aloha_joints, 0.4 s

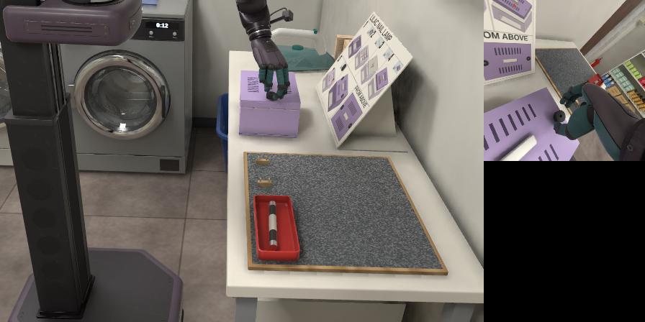R joints 9 66 40 106 83 -69 -26, 497 64 133, 0 0 -100, 47 -88 0, 39, tips 15 20 125, 24 74 125, 6 75 125, -10 41 66, -21 39 59. Torso joints 877. Base. Camera 369 -1260 685, 4 86 -50, 100 -1 5
[0.164, 1.146, 0.690, 1.851, 1.450, -1.205, -0.460, 0.41, 0.015, 0.020, 0.125, 0.024, 0.074, 0.125, 0.006, 0.075, 0.125, -0.010, 0.041, 0.066, -0.021, 0.039, 0.059, 0.877, 0.000, 0.000, 0.000]

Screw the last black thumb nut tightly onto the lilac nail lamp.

[0.385, 1.039, 0.574, 2.100, 0.535, -0.681, -0.812, 0.41, 0.015, 0.020, 0.125, 0.024, 0.074, 0.125, 0.006, 0.074, 0.125, -0.010, 0.040, 0.066, -0.021, 0.039, 0.060, 0.877, 0.000, 0.000, 0.000]
